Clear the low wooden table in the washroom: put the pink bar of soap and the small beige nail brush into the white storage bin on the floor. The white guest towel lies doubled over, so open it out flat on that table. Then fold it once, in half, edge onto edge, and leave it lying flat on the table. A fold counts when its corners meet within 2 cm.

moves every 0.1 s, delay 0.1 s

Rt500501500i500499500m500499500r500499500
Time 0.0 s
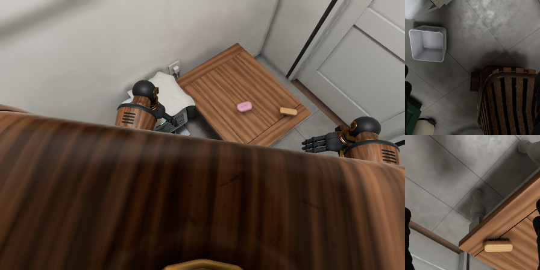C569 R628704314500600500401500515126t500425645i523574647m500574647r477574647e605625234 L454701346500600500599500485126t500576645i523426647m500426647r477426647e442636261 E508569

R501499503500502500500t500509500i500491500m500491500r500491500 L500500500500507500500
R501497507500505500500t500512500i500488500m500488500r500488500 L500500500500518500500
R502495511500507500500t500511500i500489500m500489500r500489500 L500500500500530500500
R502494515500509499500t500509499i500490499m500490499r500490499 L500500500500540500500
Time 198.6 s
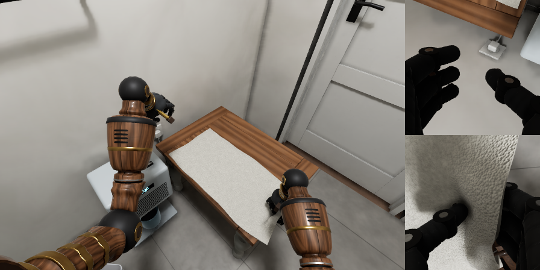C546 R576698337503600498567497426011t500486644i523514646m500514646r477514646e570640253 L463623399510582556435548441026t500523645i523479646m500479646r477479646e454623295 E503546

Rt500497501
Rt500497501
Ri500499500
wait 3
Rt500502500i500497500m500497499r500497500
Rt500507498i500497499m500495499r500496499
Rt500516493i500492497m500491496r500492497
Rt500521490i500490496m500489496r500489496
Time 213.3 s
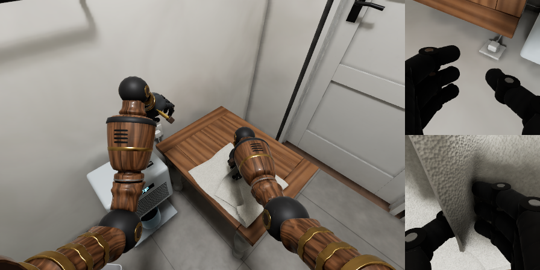C546 R540693382499600501562501422004t500488645i523509646m500510647r477508646e548614298 L463623399510582556435548441026t500523645i523479646m500479646r477479646e454623295 E503546

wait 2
L500500500
R500499500 L500502500
Re499507498 L500505499e501506500
Re499513497 L500508499e501510500
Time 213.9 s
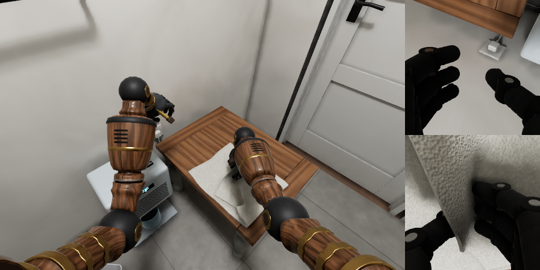C546 R540693382499600501562501422004t500488645i523509646m500510647r477508646e548614298 L463623399510582556435548441026t500523645i523479646m500479646r477479646e454623295 E503546

Re499515497 L500511500e501512500
Re499515497 L500512500e501512500
Re498518497 L500514500e501515500
Re498520497 L500516500e501517500
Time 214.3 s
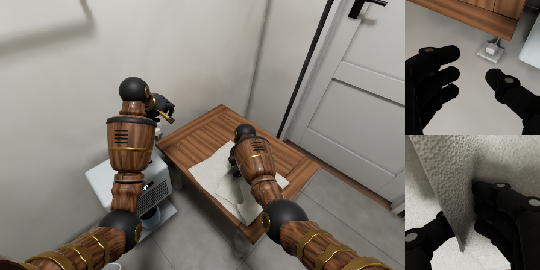C546 R540688382499600501562501422003t500488645i523509646m500510647r477508646e548616297 L463623399510582556435548441026t500523645i523479646m500479646r477479646e454623295 E503546

Re498520498 L500518500e501518500
Re498520499 L500519500e501519500
Re498520499 L500520500e501520500
Re498520500 L500520500e501520499
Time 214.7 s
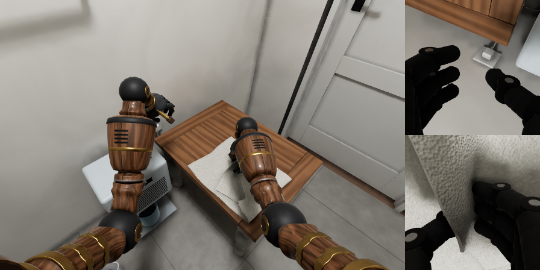C546 R540680382499600501562502422003t500488645i523509646m500510647r477508646e547617296 L463623399510582556435548441026t500523645i523479646m500479646r477479646e454623295 E503546

R500499500e498519500 L500521499e501520499
Re498519501 L500521499e501521499
Re498519501 L500520500e501521500
Re499519502 L500519500e501520500
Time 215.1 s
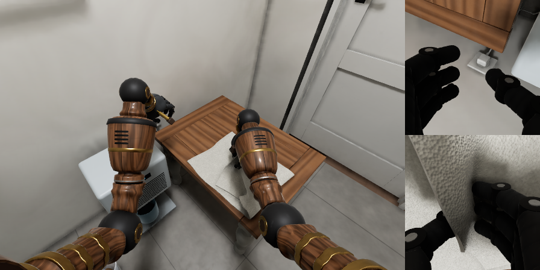C546 R540671382499600502562502422003t500488645i523509646m500510647r477508646e546617296 L463624399510582556435548441026t500523645i523479646m500479646r477479646e454623295 E503546

Re499518502 L499518500e501520501
Re499518503 L499517500e501519501
R500500500e499515503 L500515500e501517501
Re499512502 L500513500e501514500
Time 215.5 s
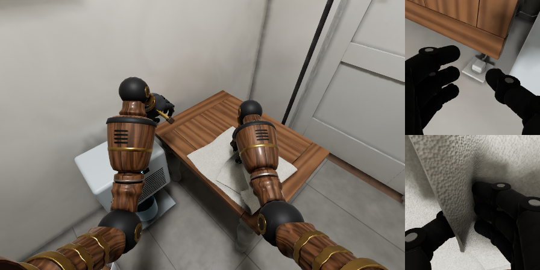C546 R540662382499600501562502422003t500488645i523509646m500510647r477508646e545616297 L463623399510582556435548441026t500523645i523479646m500479646r477479646e453623295 E503546

Re499509502 L500511499e501511500
Re500507502 L500509499e501509499
L500507500e501507500
R500501500 L500504500
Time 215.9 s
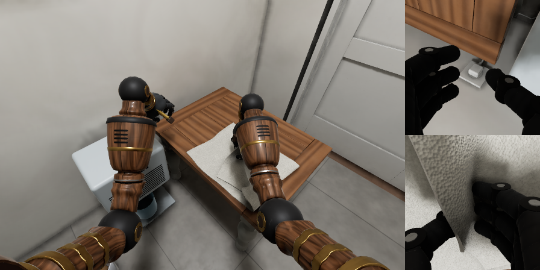C546 R540656382499600501562502422003t500488645i523509646m500510647r477508646e545615297 L463623399510582556435548441026t500523645i523479646m500479646r477479646e454623295 E503546

hold
hold
hold
R495501504498501499500
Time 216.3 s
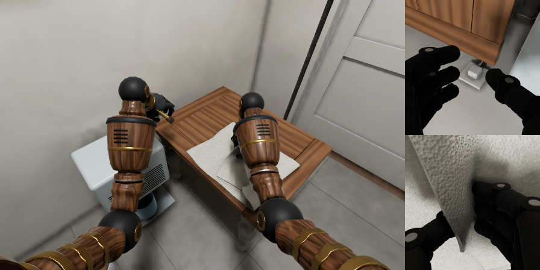C546 R540655382499600501562501422003t500488645i523509646m500510647r477508646e545614298 L463623399510582556435548441026t500523645i523479646m500479646r477479646e454623295 E503546

R490501508496502497500
R487500513495503496500
R485500514495504496500
R485500514498503498500
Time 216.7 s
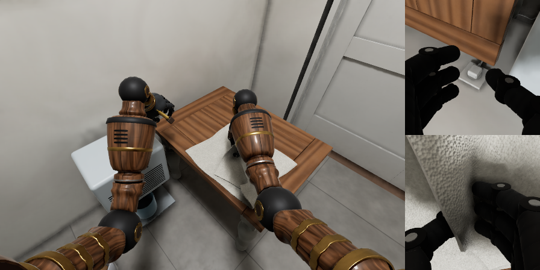C546 R536656385503600496560495420004t500488645i523509646m500510647r477508646e543608303 L463623399510582556435548441026t500523645i523479646m500479646r477479646e454623295 E503546

R485501514501503500500
R485502514504503502500
R484502514505502504500
R485502514506501505500
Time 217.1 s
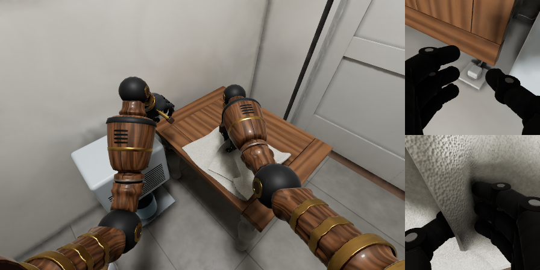C546 R530657392504600495556494417004t500488645i523509646m500510647r477508646e542598310 L463623399510582556435548441026t500523645i523479646m500479646r477479646e454623295 E503546

R486502514507501504500
R489502512506501503500
R492501509504500503500
R496501504
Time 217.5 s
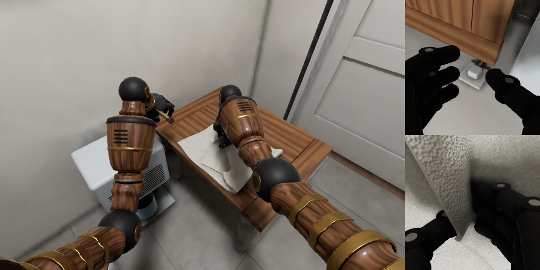C546 R524657398498600504555504416004t500488646i523509646m500510647r477508646e541594311 L463623399510582556435548441026t500523645i523479646m500479646r477479646e454623295 E503546

hold
R500500500501500500500
hold
hold
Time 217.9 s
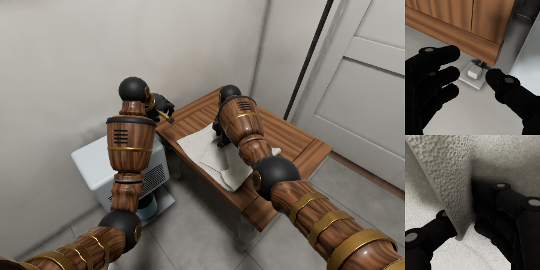C546 R523658399496600505555506417004t500488646i523509646m500510647r477508646e541594312 L463623399510582556435548441026t500523645i523479646m500479646r477479646e453623295 E503546

L505505504498497495500
L511512509495494490500
L517520512494493488500
L522526513494494488500
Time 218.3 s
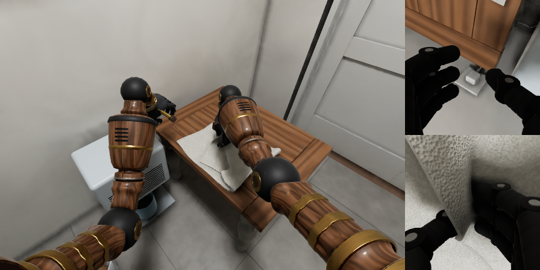C546 R523658399496600506555507417004t500488646i523509646m500510647r477508646e541594311 L465626401513583554442550437026t500523645i523479646m500479646r477479646e453622296 E503546

L526531512494494488500
L525534511495494488500
L522535508495494488500
L518535505495494487500
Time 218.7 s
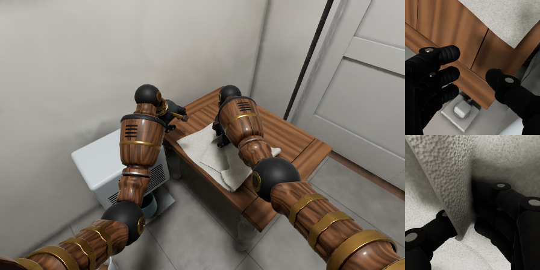C546 R523658399496600506555507417004t500488646i523509646m500510647r477508646e541594311 L474637406522585548456553428026t500523645i523479646m500479646r477479646e455620298 E503546

L512533503495494487500
L507530502495494489500
L503523501496495491500
L501516500497496493500
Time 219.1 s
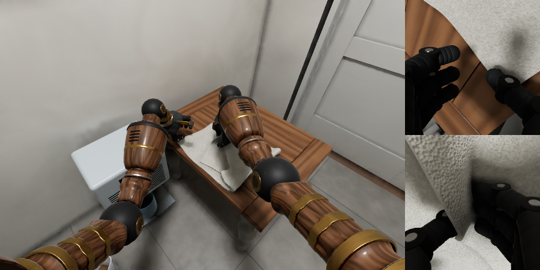C546 R523658399496600506555507417004t500488646i523509646m500510647r477508646e541594311 L482654408535583543475553419026t500523645i523479646m500479646r477479646e454620298 E503546

R499497501 L500510500498498496500
R499493502499500500500 L500505500
R497490503500500500500 L499503500
R496490506502500500500
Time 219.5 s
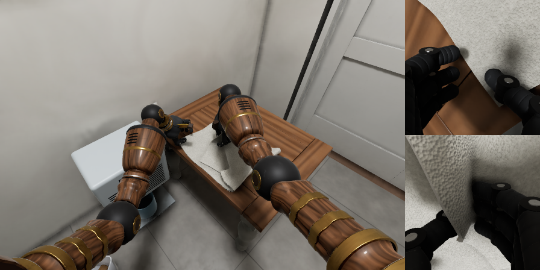C546 R522656399496600505555506417004t500488645i523509646m500510647r477508646e541593312 L482658408539582542481552417025t500522645i523479646m500479646r477479646e452620299 E503546

R492493509504500499500
R490495513506500500500 L500502500t500503501
R488498515508500501500
R488501516509501502500
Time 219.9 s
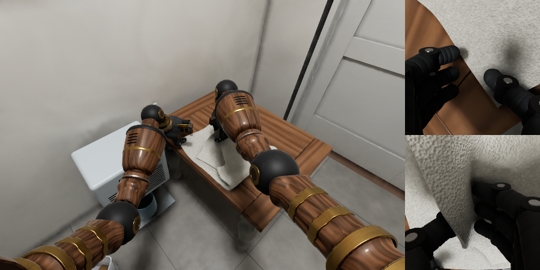C546 R519653403497599511555511417003t500489645i523509646m500510648r477508646e539590313 L482658408539582542481552417024t500521644i523479646m500479646r477479646e452620299 E503546

R488504515509501504500 Lt500504501
R489505514509500504500
R490505511508500504500
R492505509506500504500 Lt500505501
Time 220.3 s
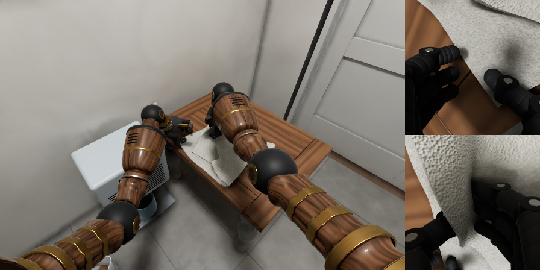C546 R514654410492597524554524419003t500489645i523509646m500510647r477508646e538589313 L482658408539582542481552417024t500521644i523479646m500479646r477479646e452620299 E503546

R495503505
hold
Lt500505502
hold
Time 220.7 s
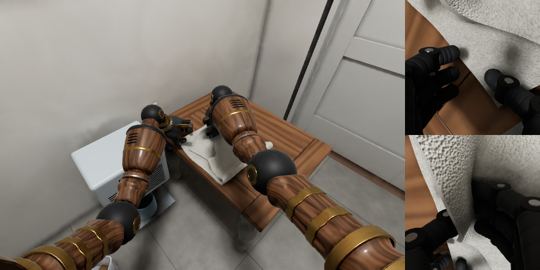C546 R512655412489595528553530420004t500488645i523509646m500510647r477508646e538590313 L482658408539582542481552417025t500522644i523479646m500479646r477479646e452620299 E503546

hold
Lt500505502
Lt500506502
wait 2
R499501503502499501500
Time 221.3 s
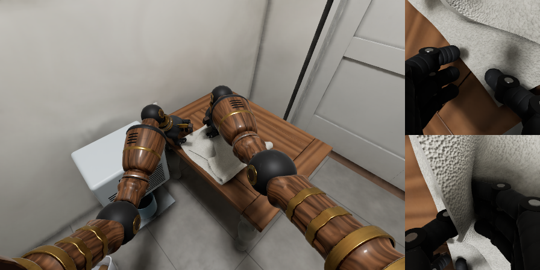C546 R512656412489595529553530420004t500488645i523509646m500510647r477508646e538590313 L482658408539582542481552417025t500522645i523479646m500479646r477479646e452620299 E503546

R499502506504498502500
R499504508505499503500
R499505508505500504500
R499506506505500503500
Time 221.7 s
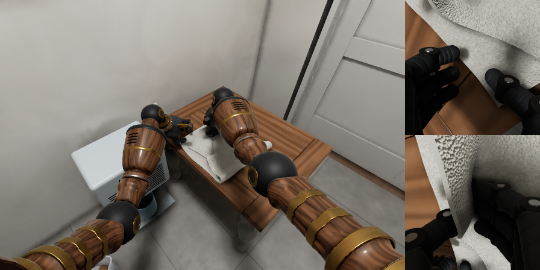C546 R511657415485593534553536423004t500488645i523509646m500510647r477507646e538591313 L482658408539582542481552417026t500522645i523479646m500479646r477479646e452620299 E503546

R499505504 Lt500506501
R498502503502500501500t500501499i500501500m500499499r500503501
R498500503502500501500t500499499i500502500m500501499r500505501
R498501502t500494500i500507500m500506499r500510501
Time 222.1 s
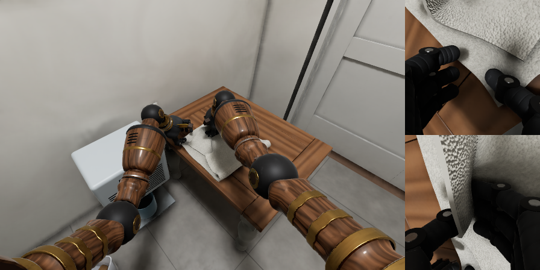C546 R511658417483591538552541425004t500488645i523509646m500510647r477507646e539592312 L482658408539582542481552417026t500522645i523479646m500479646r477479646e452620299 E503546

R498500502501500500500t500497500i500504500m500503499r500507501
R499500502501500500500t500491500i500508500m500509499r500513501
R499500502502500500500t500496500i500503500m500505499r500510502 Lt500507501
R499500502t500492500i500508500m500510499r500516502 Lt500507502
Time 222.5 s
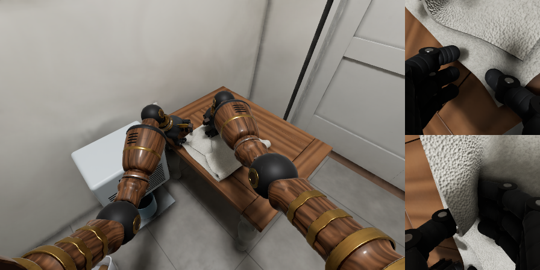C546 R510657418482590539552542426017t500483645i523516646m500517647r477513645e539592312 L482658408539582542481552417026t500522645i523479646m500479646r477479646e452620299 E503546

R498500502501500501500t500496500i500504500m500506500
R499500503t500493500i500508500m500509499r500518501
R499501502501500500500t500496500i500504500m500505500r500515501
R499500502502500500500t500493500i500506500m500507499r500518501
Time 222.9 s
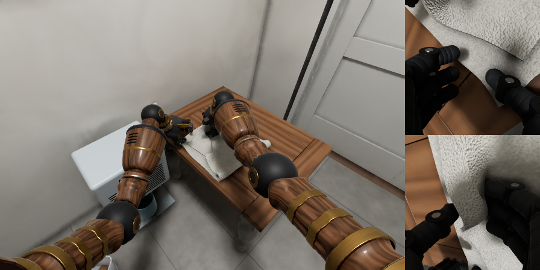C546 R509657419481589541551544426033t500477645i523522647m500527646r477522645e539592313 L482658408539582542481552417026t500523645i523479646m500479646r477479646e452620299 E503546

Rr500516501
R499501502501500500500t500493500i500506500m500506500r500518501
R499501502i500505500r500516501
R499501502501500500500
